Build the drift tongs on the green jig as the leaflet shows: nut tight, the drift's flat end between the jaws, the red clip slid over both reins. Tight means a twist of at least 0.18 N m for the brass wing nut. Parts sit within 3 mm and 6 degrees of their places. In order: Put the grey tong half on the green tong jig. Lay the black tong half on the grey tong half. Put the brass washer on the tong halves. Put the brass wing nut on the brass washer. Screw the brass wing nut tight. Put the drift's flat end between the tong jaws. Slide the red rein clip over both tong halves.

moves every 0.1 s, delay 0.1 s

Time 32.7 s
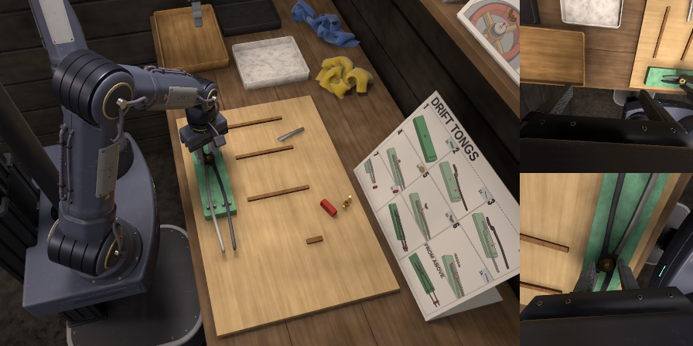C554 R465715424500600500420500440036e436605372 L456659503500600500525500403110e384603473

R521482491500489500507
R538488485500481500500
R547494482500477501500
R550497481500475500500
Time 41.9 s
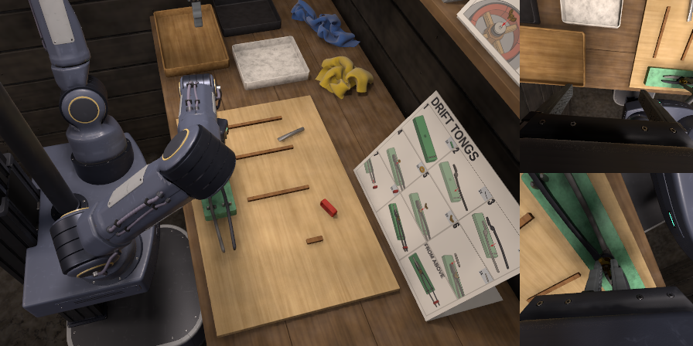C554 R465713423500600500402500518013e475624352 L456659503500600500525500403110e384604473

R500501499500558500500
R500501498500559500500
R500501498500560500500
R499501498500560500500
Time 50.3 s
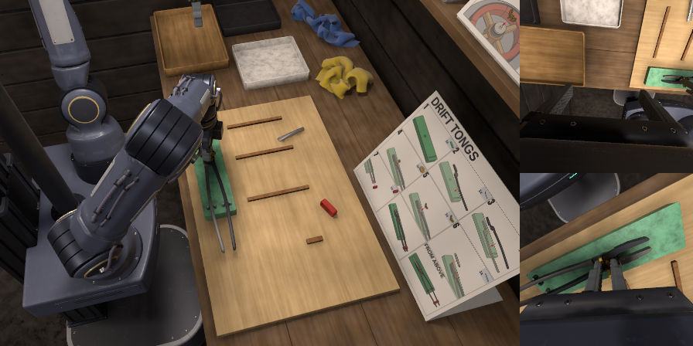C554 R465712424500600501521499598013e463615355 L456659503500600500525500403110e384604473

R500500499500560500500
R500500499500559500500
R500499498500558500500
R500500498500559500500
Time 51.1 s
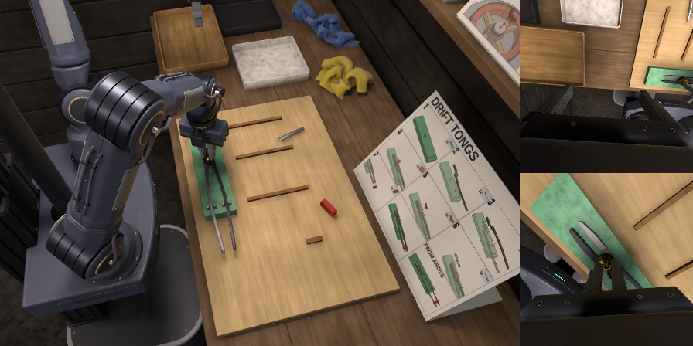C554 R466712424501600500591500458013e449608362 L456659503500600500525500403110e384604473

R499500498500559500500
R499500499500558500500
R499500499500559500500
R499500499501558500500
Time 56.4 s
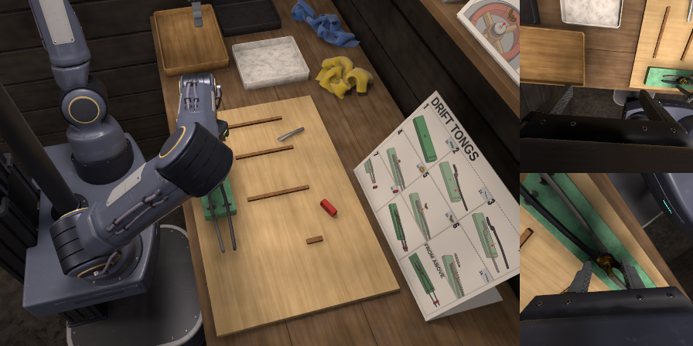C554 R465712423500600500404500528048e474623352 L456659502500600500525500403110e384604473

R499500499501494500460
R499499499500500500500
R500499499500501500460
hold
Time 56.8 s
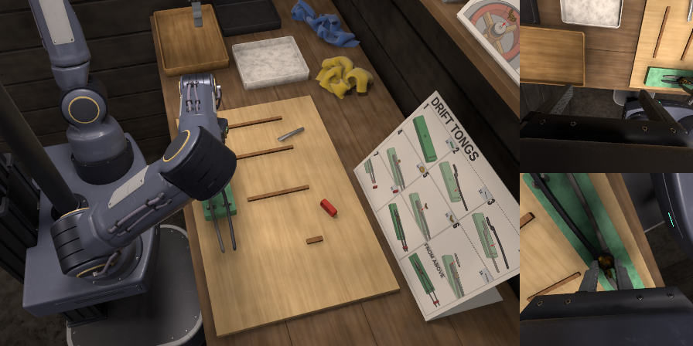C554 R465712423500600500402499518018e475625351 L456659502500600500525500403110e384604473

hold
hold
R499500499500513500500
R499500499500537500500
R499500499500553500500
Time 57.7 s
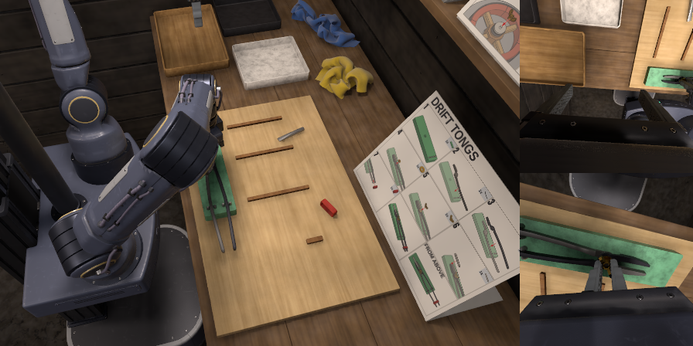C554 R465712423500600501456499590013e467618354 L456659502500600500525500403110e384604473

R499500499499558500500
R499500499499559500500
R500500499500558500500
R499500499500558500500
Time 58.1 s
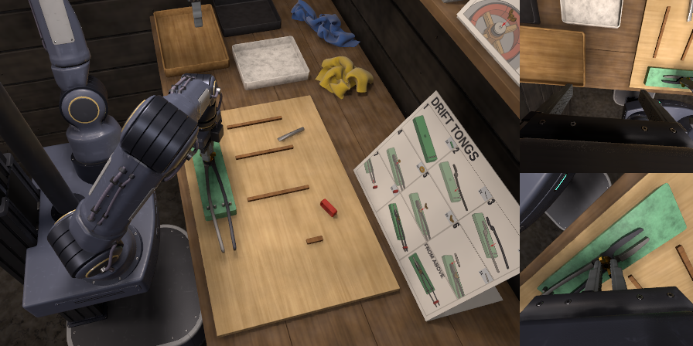C554 R465712424500600500543500590013e460613357 L456659502500600500525500403110e384604473

R499500499500559500500
R499500499500559500500
R499500499500559500500
R499500499500559500500
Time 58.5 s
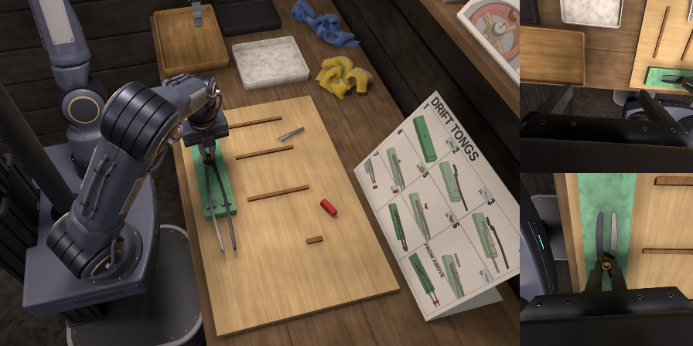C554 R466713424500600500597500523013e454609360 L456659503500600500525500403110e384604473

R499500499500559500500
R500500499500559500500
R500501499500559500500
R500501499500559500500
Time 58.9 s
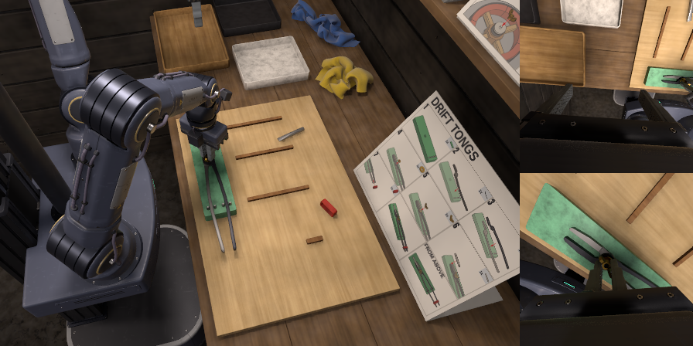C554 R466713424500600500579500438013e447607364 L456659503500600500525500403110e384604473

R500501499500558500500
R500501499500558500500
R500501499500559500500
R500501499500559500500
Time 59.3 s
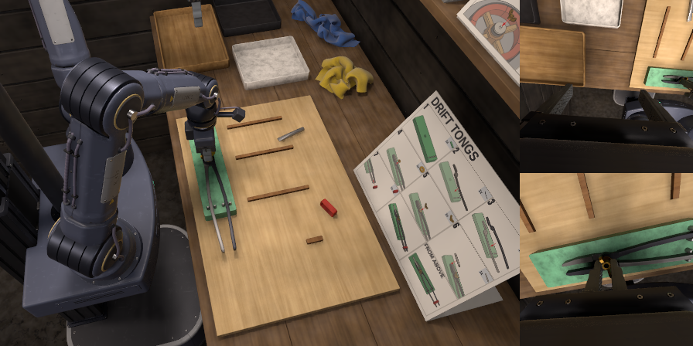C554 R466713424500600500501500400013e440605368 L456659503500600500525500403110e384604473

R500501499500558499500
R499501499500559499500
R499501499500560500500
R499501499500558500500
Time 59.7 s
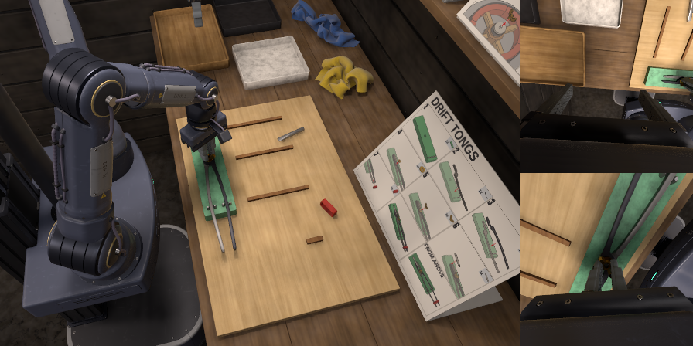C554 R466713423500600500422500437013e432605373 L456659503500600500525500403110e384604473

R499501499500560500500
R500501499500545500500
R500501499500521500500
hold
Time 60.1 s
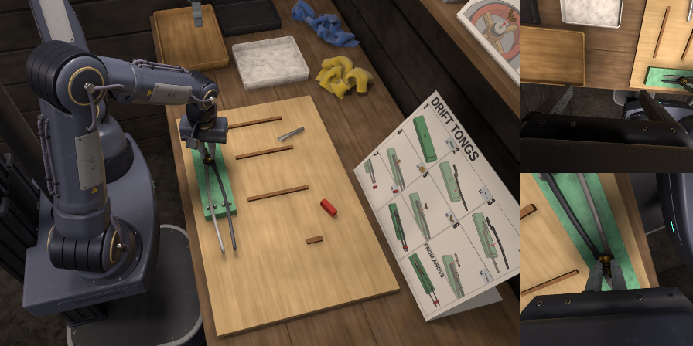C554 R465713423499600500401499514013e424605378 L456659503500600500525500403110e384604473

hold
R500501499500500500535
hold
hold
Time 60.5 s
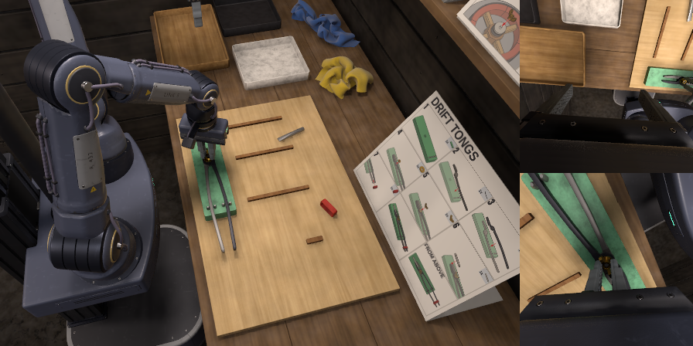C554 R465713423499600500402499519013e424605378 L456659503500600500525500403110e384604473

hold
hold
R499500499
hold
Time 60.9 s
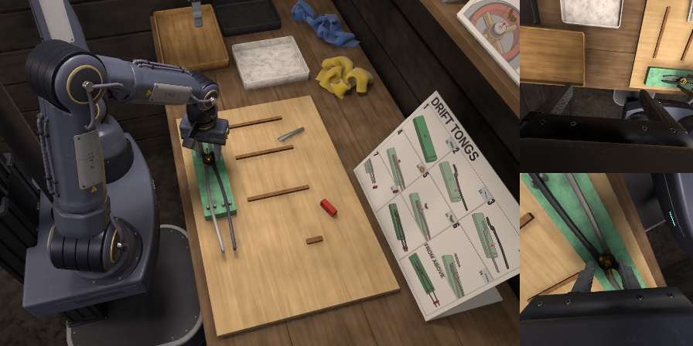C554 R466713423499600500402499519047e424605379 L456659503500600500525500403110e384604473

hold
R499499499500495499500
R499499499500475499500
R499499499500453500500
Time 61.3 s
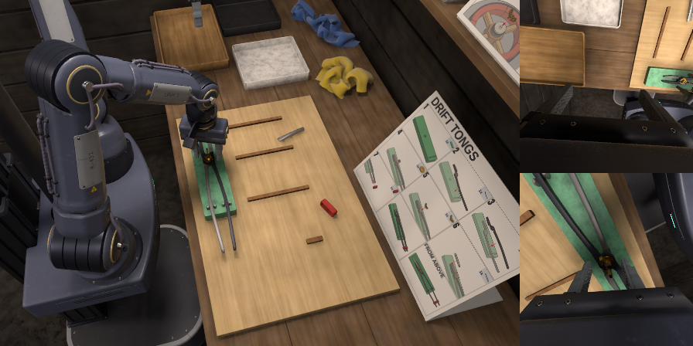C554 R466713424500600500401500511048e424605379 L456659503500600500525500403110e384604473

R500499499500443500500
R500500499500441500500
R499499498500441500500
R499499498500441500500
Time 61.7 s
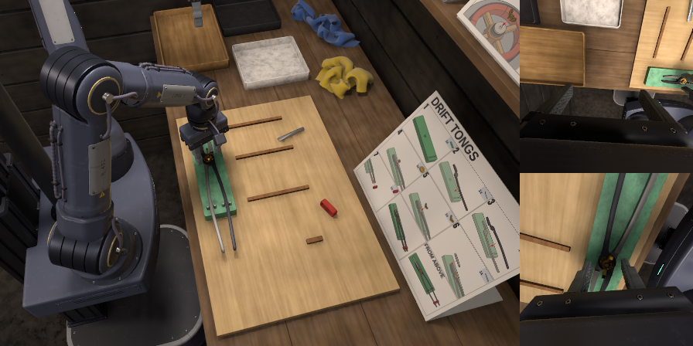C554 R466713424500600500427500432048e432605373 L456659503500600500525500403110e384604473

R499499499500441500500
R499500499500441500500
R499500499500442500500
R499500499500441500500
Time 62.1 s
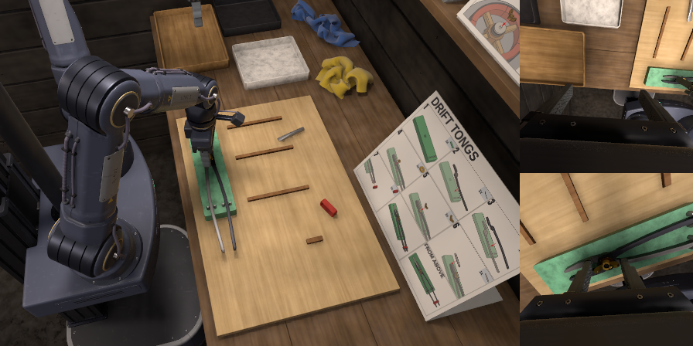C554 R466713424500600500507500400048e439605368 L456659503500600500525500403110e384604473

R500499499500441500500
R500499499500442500500
R499499499500441500500
R499500499500442500500
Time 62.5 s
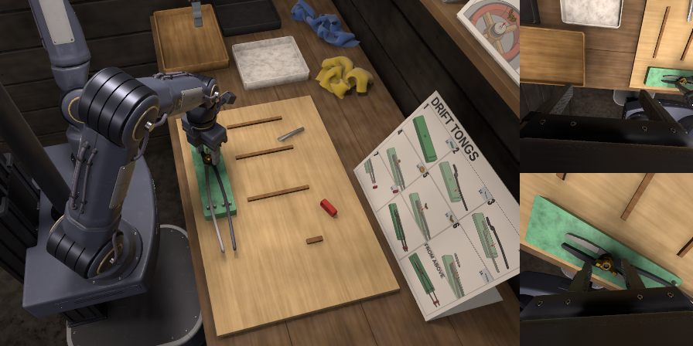C554 R466713424500600500583500444048e447607364 L456659503500600500525500403110e384604473

R499500499500443500500
R500500499500441500500
R500500499500441500500
R499500499500441500500
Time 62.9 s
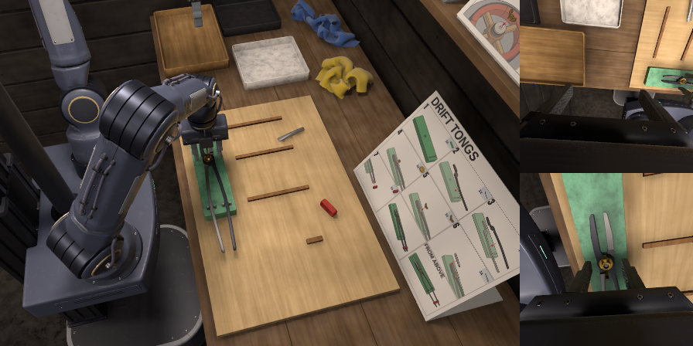C554 R466713424500600500596500529048e454610360 L456659503500600500525500403110e384604473

R499500499500441500500
R500499499500442499500
R499499499500442500500
R498500499500442500500
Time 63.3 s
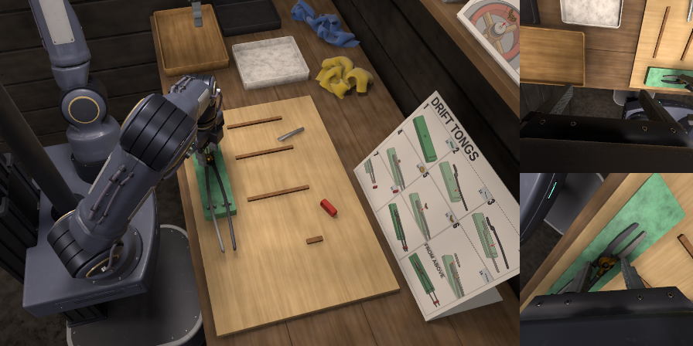C554 R465713424500600500536500593048e461613357 L456659503500600500525500403110e384604473

R499499499501442500500
R499499499500442500500
R500500499500442500500
R500500499500442500500
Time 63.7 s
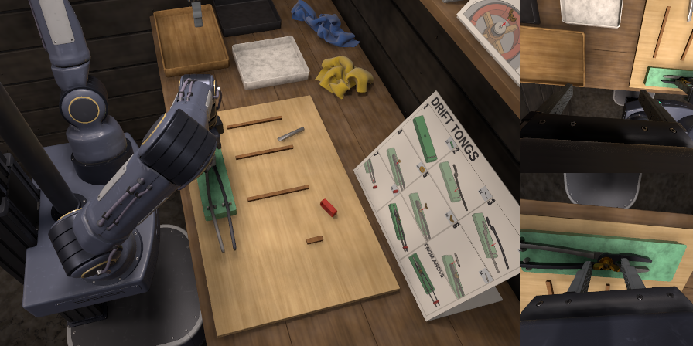C554 R465713423500600500449500586048e468618354 L456659502500600500525500403110e384604473

R499499499500442500500
R499499499500445500460
R499500499500466500460
R499500499500488500460
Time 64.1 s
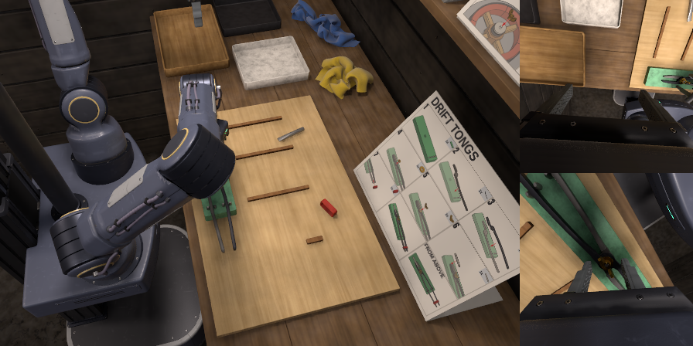C554 R465713423500600500402500522048e474624352 L456659502500600500525500403110e384604473

hold
R499499499501501500460
R499500499501501500472
R500500499500500500500
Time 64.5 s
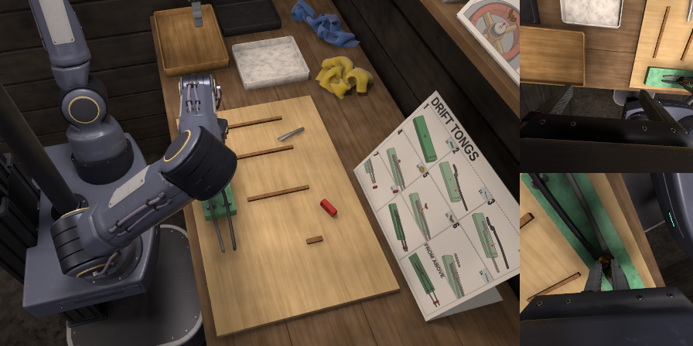C554 R465713423500600501402500518014e475625351 L456659502500600500525500403110e384604473

hold
R500500499500504500500
R500500499500524500500
R499500499500546500500
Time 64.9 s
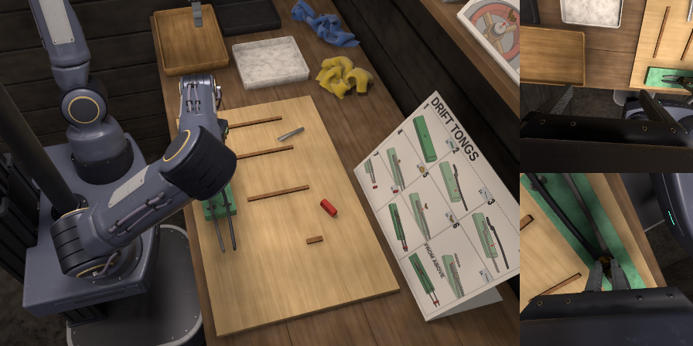C554 R465713423499600500403499525013e475625351 L456659502500600500525500403110e384604473

R499500499500555500500
R499500499500555500500
R500500499500557500500
R500500499500557500500
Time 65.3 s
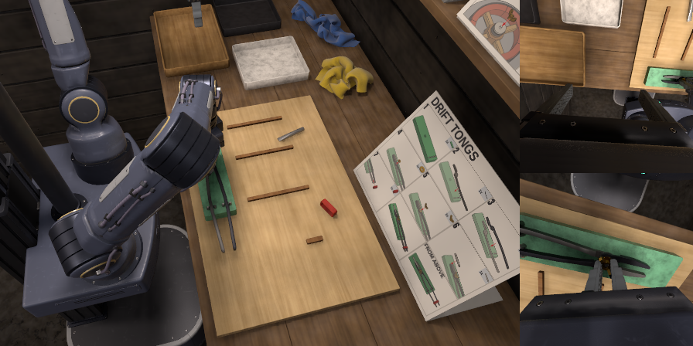C554 R465713423500600501453499588013e469619353 L456659502500600500525500403110e384604473

R500500499500556500500
R500501499500557500500
R500501499500555500500
R500501499499557500500
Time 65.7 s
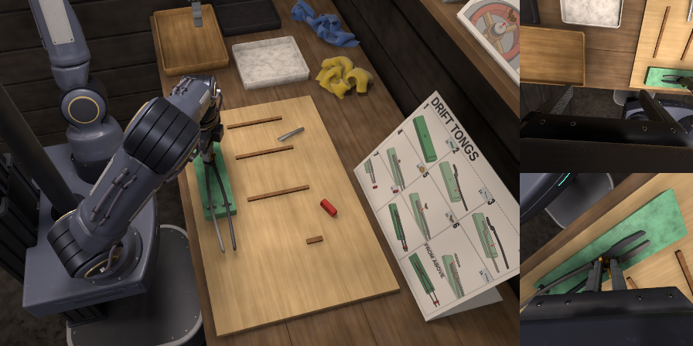C554 R465713424500600501537499593013e462614356 L456659502500600500525500403110e384604473

R500501499499556500500
R500501499500557499500
R500501500500557499500
R499500500500557500500
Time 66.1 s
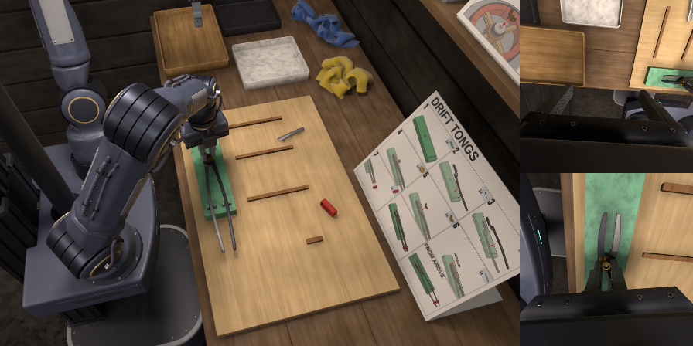C554 R465713424500600501595500532013e455610359 L456659502500600500525500403110e384604473

R499500499500556500500
R499500499500556500500
R499500499500556500500
R499500499500556500500
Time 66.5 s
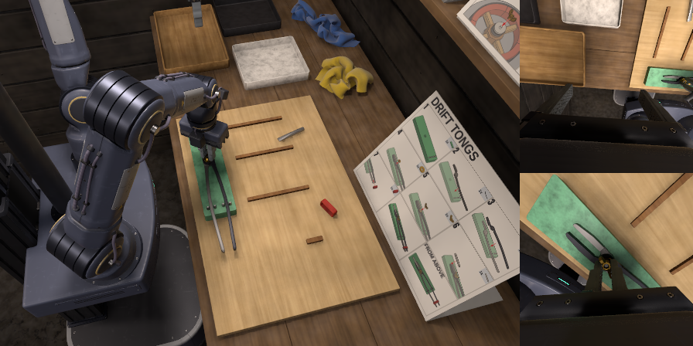C554 R466713424500600500586500448013e449608363 L456659503500600500525500403110e384604473

R500501499500556500500
R500501499500556500500
R500501499500557500500
R500501499500556500500
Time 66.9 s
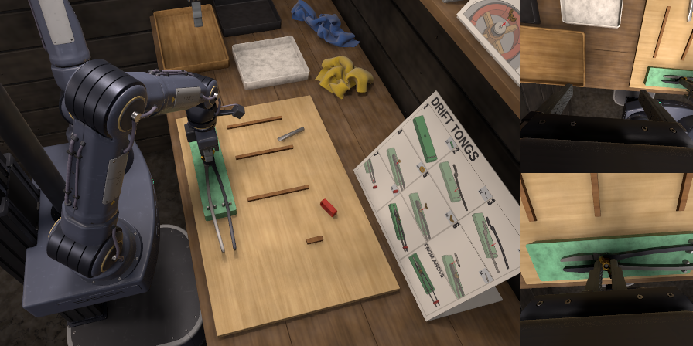C554 R466713424500600500517500401013e442606367 L456659503500600500525500403110e384604473

R500501499500557500500
R499501499500555500500
R499501499500555500500
R499501499500557500500
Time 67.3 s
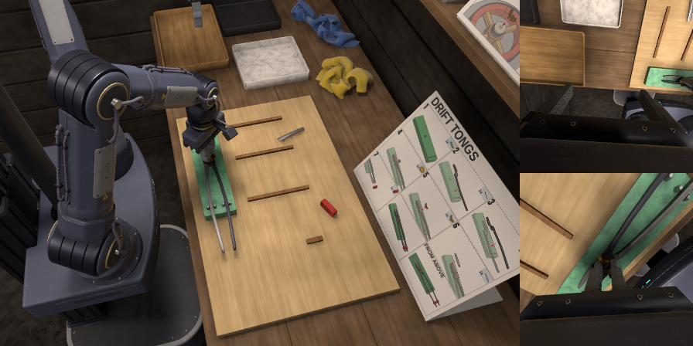C554 R466713423500600500436500423013e435605371 L456659503500600500525500403110e384604473

R499501499500556500500
R499500500500557500500
R499500499500556500500
R499501499500556500500
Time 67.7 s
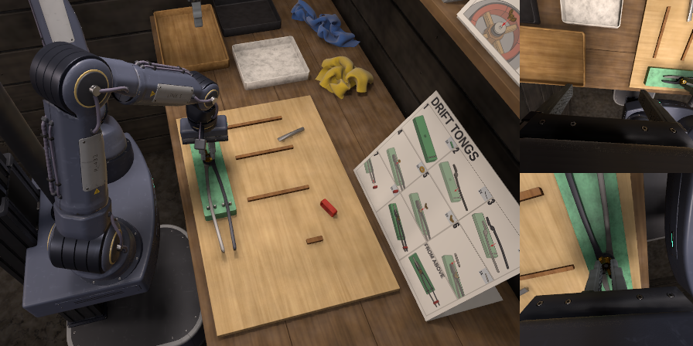C554 R466713423499600500400499500013e427605377 L456659503500600500525500403110e384604473

R500501499500556500500e469509527
R500501499499553500500e456517538
R500500500499533499500e468515529
R500500500500512499500
